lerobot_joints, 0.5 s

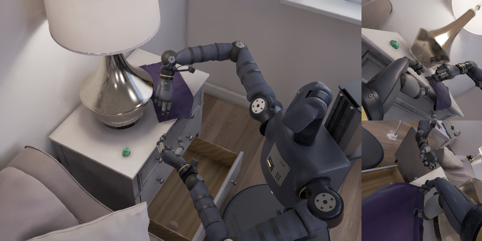R joints 41 98 -37 96 -51 74 103, 420 -471 771, 15 -5 -99, 32 95 0, 52, tips 15 14 124, 23 80 125, 6 80 125, -10 40 66, -21 39 59. L joints 70 4 -97 90 124 21 32, 439 -293 774, -33 -94 1, -94 32 -11, 43, tips 15 -18 124, 24 -76 125, 7 -76 125, -10 -40 66, -21 -39 60. Torso joints 409. Camera 692 661 2007, -19 -63 -75, -96 28 1
{"right_j1.pos": 40.7, "right_j2.pos": 97.6, "right_j3.pos": -36.6, "right_j4.pos": 96.0, "right_j5.pos": -50.7, "right_j6.pos": 74.0, "right_j7.pos": 103.2, "right_grip.pos": 54, "right_thumb_x.pos": 15.0, "right_thumb_y.pos": 13.6, "right_thumb_z.pos": 124.1, "right_index_x.pos": 23.4, "right_index_y.pos": 80.3, "right_index_z.pos": 125.2, "right_middle_x.pos": 6.0, "right_middle_y.pos": 80.4, "right_middle_z.pos": 125.2, "right_ring_x.pos": -9.8, "right_ring_y.pos": 40.3, "right_ring_z.pos": 66.0, "right_little_x.pos": -21.2, "right_little_y.pos": 39.0, "right_little_z.pos": 59.4, "left_j1.pos": 70.4, "left_j2.pos": 4.2, "left_j3.pos": -97.1, "left_j4.pos": 90.2, "left_j5.pos": 123.6, "left_j6.pos": 20.5, "left_j7.pos": 32.3, "left_grip.pos": 45, "left_thumb_x.pos": 15.2, "left_thumb_y.pos": -17.9, "left_thumb_z.pos": 124.1, "left_index_x.pos": 23.9, "left_index_y.pos": -75.7, "left_index_z.pos": 125.2, "left_middle_x.pos": 6.5, "left_middle_y.pos": -76.0, "left_middle_z.pos": 125.4, "left_ring_x.pos": -9.8, "left_ring_y.pos": -39.9, "left_ring_z.pos": 65.9, "left_little_x.pos": -21.2, "left_little_y.pos": -38.8, "left_little_z.pos": 60.2, "t1.pos": 409.0}

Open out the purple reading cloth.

{"right_j1.pos": 39.9, "right_j2.pos": 98.1, "right_j3.pos": -38.8, "right_j4.pos": 96.4, "right_j5.pos": -49.5, "right_j6.pos": 71.4, "right_j7.pos": 101.4, "right_grip.pos": 54, "right_thumb_x.pos": 15.1, "right_thumb_y.pos": 13.7, "right_thumb_z.pos": 124.0, "right_index_x.pos": 23.4, "right_index_y.pos": 79.6, "right_index_z.pos": 125.2, "right_middle_x.pos": 6.0, "right_middle_y.pos": 80.4, "right_middle_z.pos": 125.1, "right_ring_x.pos": -9.9, "right_ring_y.pos": 40.3, "right_ring_z.pos": 66.0, "right_little_x.pos": -21.0, "right_little_y.pos": 39.0, "right_little_z.pos": 58.8, "left_j1.pos": 70.4, "left_j2.pos": 4.2, "left_j3.pos": -97.1, "left_j4.pos": 90.2, "left_j5.pos": 123.6, "left_j6.pos": 20.5, "left_j7.pos": 32.3, "left_grip.pos": 45, "left_thumb_x.pos": 15.3, "left_thumb_y.pos": -17.8, "left_thumb_z.pos": 124.2, "left_index_x.pos": 23.9, "left_index_y.pos": -75.8, "left_index_z.pos": 125.2, "left_middle_x.pos": 6.5, "left_middle_y.pos": -76.6, "left_middle_z.pos": 125.3, "left_ring_x.pos": -9.9, "left_ring_y.pos": -39.9, "left_ring_z.pos": 65.8, "left_little_x.pos": -21.0, "left_little_y.pos": -38.8, "left_little_z.pos": 60.0, "t1.pos": 409.0}
